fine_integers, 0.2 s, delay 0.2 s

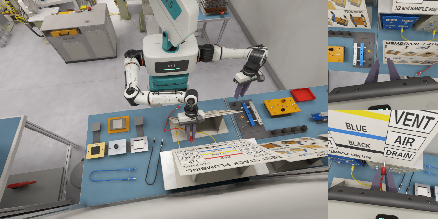R 566 61 249, 48 3 -87, 7 -100 0, 14. L 355 381 309, 20 5 -98, 24 -97 0, 28. Base. Camera 795 -100 1060, -46 3 -89, 9 100 -1
56611,6125,24945,-30281,-1051,-7824,1430,35501,38107,30932,-30730,-3812,-3237,2839,0,0,0

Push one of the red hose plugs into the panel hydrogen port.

55265,8954,21971,-30683,-1145,-5662,46,35484,38100,30943,-30736,-3807,-3241,2839,7,0,-1
